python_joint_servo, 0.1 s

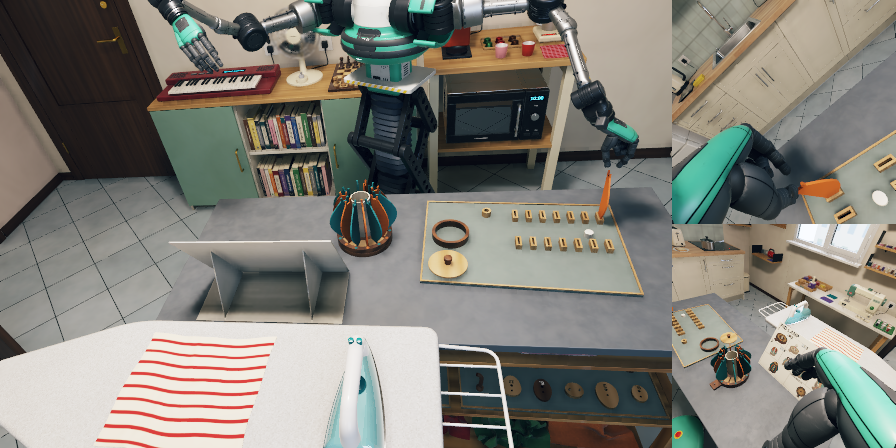R joints 82 27 -22 54 83 -113 -18, 533 -213 1339, -34 26 -90, 59 81 1, 96, tips 15 -12 123, 21 106 124, 4 106 125, -13 107 122, -28 104 102. L joints 77 120 -109 86 57 -59 100, 71 786 994, 0 -1 -100, 42 -91 1, 5, tips 15 -33 124, 15 -61 125, 6 -44 74, -10 -41 66, -21 -39 59. Torso joints 406. Base. Camera 1333 901 1764, -56 -53 -63, -60 79 -13
right.servo_j([1.427, 0.464, -0.388, 0.940, 1.450, -1.967, -0.317])
right.gripper.move(0.096)
right.move_thumb(0.015, -0.012, 0.123)
right.move_index(0.021, 0.106, 0.124)
right.move_middle(0.004, 0.106, 0.125)
right.move_ring(-0.013, 0.107, 0.122)
right.move_little(-0.028, 0.104, 0.102)
left.servo_j([1.344, 2.093, -1.905, 1.501, 1.002, -1.028, 1.742])
left.gripper.move(0.005)
left.move_thumb(0.015, -0.033, 0.124)
left.move_index(0.015, -0.061, 0.125)
left.move_middle(0.006, -0.044, 0.074)
left.move_ring(-0.010, -0.041, 0.066)
left.move_little(-0.021, -0.039, 0.059)
torso.move(0.406)
base.move(0.000, 0.000, 0.000)

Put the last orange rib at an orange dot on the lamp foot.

right.servo_j([1.428, 0.463, -0.388, 0.939, 1.449, -1.966, -0.316])
left.servo_j([1.350, 2.064, -1.942, 1.472, 1.004, -1.007, 1.766])
left.move_index(0.015, -0.062, 0.125)
